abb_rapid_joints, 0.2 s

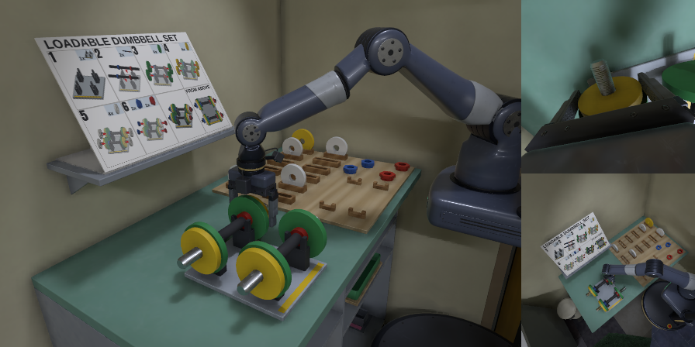R joints -41 67 46 1 67 132, 509 411 81, 1 0 -100, -100 1 -1, 105. Torso joints 551. Base. Camera 25 1067 517, 53 -76 -37, -83 -56 -3
MoveAbsJ [-41.4,67.2,46.3,0.7,66.8,131.6], vmax, fine, tool0;
g_MoveTo 105.4;
Set_torso [550.6];
Set_base [0.0,0.0,0.0];

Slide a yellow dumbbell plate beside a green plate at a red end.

MoveAbsJ [-41.3,67.2,46.3,0.7,66.7,131.5], vmax, fine, tool0;
g_MoveTo 110.0;
Set_base [0.0,-0.1,0.0];
